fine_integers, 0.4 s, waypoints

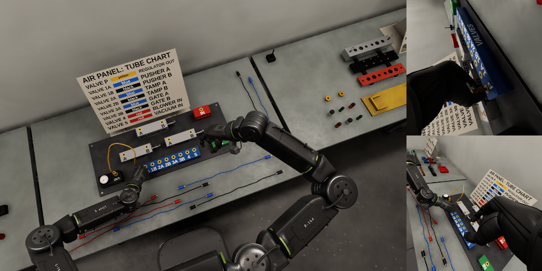R 433 -223 378, -24 35 -90, 82 58 0, 14, tips 12 21 104, 13 58 105, 6 37 62, -8 34 56, -18 33 50. L 539 72 65, 71 28 -65, -34 94 3, 4, tips 16 -28 104, 13 -51 105, 6 -38 53, -8 -37 47, -18 -35 43. Base. Camera 186 -123 1220, 33 -11 -94, -34 -94 -1
43261,-22274,37832,-12584,-24310,-2866,1400,1246,2084,10434,1307,5770,10528,560,3718,6197,-849,3397,5586,-1756,3309,4964,53928,7154,6511,-3808,22540,2122,400,1571,-2765,10403,1303,-5052,10548,566,-3797,5311,-830,-3656,4704,-1823,-3510,4315,0,0,0

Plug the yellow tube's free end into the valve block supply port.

43315,-22250,37826,-12583,-24307,-2862,1376,1257,2090,10433,1302,5780,10527,556,3729,6146,-851,3397,5580,-1728,3310,4978,53963,7174,6367,-3801,22553,2117,899,1593,-2358,10416,1301,-5456,10567,563,-3796,5298,-837,-3670,4671,-1794,-3513,4321,14,-3,-3
